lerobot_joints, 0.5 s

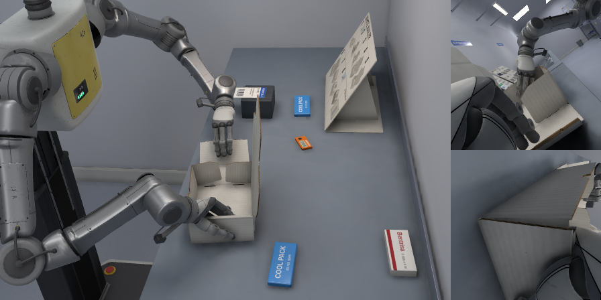R joints 1 37 -26 125 42 -55 -80, 534 -205 30, 75 0 -66, -15 97 -18, 6, tips 17 38 133, 24 61 133, 6 60 133, -11 60 130. L joints 21 60 -60 101 -38 31 75, 449 142 44, 8 -50 -86, -13 85 -50, 19, tips 14 -24 134, 25 -59 136, 7 -60 135, -12 -58 132. Torso joints 832. Base. Camera 771 -1215 988, -18 81 -56, 98 17 -8
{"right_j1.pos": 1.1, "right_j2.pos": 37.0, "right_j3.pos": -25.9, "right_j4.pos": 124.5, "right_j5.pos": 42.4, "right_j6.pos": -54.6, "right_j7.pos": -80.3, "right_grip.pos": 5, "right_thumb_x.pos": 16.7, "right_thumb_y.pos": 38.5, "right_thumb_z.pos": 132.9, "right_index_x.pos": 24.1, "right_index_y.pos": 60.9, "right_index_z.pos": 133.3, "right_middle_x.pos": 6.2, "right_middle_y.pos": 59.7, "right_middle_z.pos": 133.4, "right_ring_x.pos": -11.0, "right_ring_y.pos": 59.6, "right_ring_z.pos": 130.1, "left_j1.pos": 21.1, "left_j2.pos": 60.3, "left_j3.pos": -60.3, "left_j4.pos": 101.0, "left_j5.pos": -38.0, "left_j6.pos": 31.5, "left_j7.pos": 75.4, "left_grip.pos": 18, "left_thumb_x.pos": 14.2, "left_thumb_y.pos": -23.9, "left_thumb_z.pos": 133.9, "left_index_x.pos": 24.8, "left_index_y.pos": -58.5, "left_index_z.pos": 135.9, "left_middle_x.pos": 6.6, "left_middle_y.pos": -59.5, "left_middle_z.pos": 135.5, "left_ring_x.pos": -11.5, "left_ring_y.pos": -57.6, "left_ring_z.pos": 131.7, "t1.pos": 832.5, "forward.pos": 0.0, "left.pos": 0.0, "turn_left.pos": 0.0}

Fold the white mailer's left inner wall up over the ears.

{"right_j1.pos": -0.1, "right_j2.pos": 36.5, "right_j3.pos": -26.2, "right_j4.pos": 122.9, "right_j5.pos": 42.1, "right_j6.pos": -50.6, "right_j7.pos": -83.6, "right_grip.pos": 0, "right_thumb_x.pos": 17.7, "right_thumb_y.pos": 51.3, "right_thumb_z.pos": 128.9, "right_index_x.pos": 23.4, "right_index_y.pos": 58.4, "right_index_z.pos": 132.0, "right_middle_x.pos": 6.1, "right_middle_y.pos": 59.1, "right_middle_z.pos": 133.1, "right_ring_x.pos": -11.0, "right_ring_y.pos": 60.3, "right_ring_z.pos": 130.4, "left_j1.pos": 45.4, "left_j2.pos": 66.8, "left_j3.pos": -80.6, "left_j4.pos": 109.8, "left_j5.pos": -52.0, "left_j6.pos": 20.4, "left_j7.pos": 103.5, "left_grip.pos": 0, "left_thumb_x.pos": 16.7, "left_thumb_y.pos": -46.7, "left_thumb_z.pos": 128.8, "left_index_x.pos": 22.4, "left_index_y.pos": -46.7, "left_index_z.pos": 130.7, "left_middle_x.pos": 5.6, "left_middle_y.pos": -53.8, "left_middle_z.pos": 132.1, "left_ring_x.pos": -11.5, "left_ring_y.pos": -53.1, "left_ring_z.pos": 131.7, "t1.pos": 831.5, "forward.pos": 0.0, "left.pos": -0.1, "turn_left.pos": 0.0}
